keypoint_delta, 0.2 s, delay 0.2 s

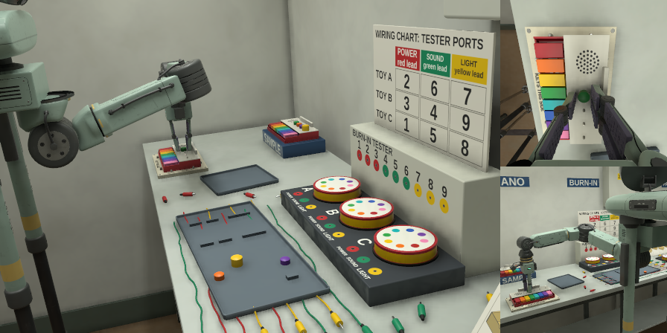R -267 460 1687, 0 100 0, 97 0 24, 25. Base. Camera 522, -3 31 95, 100 9 0

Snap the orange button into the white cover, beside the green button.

R500479496495500500504500502
